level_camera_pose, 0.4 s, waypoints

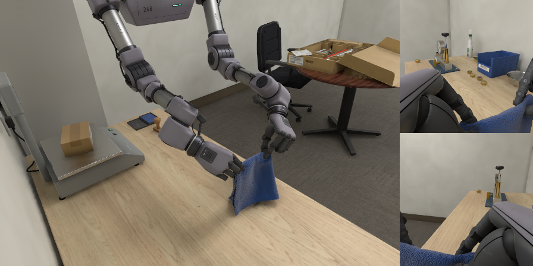R 82 500 624, 61 76 23, 55 -20 -81, 2, tips 15 31 124, 21 50 125, 5 45 62, -12 43 56, -28 40 51. L 174 500 687, -50 77 -41, -42 19 89, 1, tips 15 -31 124, 21 -49 125, 5 -45 63, -12 -43 56, -28 -40 51. Base. Camera 649, -4 51 86, 100 7 0
R521625406561576523555480419002t500500500i500500500m500500500r500500500l500500500 L544625422450577459458519589001t500500500i500500500m500500500r500500500l500500500 B500500500

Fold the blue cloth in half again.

R528618395565574517554471421000t501513496i499486494m500499501 L551618411454576453459529586000t501488497i499512495
